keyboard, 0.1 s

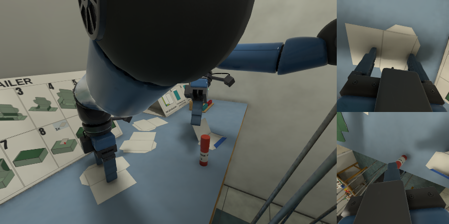R 82 196 432, -17 84 -52, 25 55 80, 0. L -187 306 361, -3 100 3, -64 -4 77, 76. Base. Camera 321, -1 35 94, 100 2 0

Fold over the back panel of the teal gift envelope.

L> d9 s4
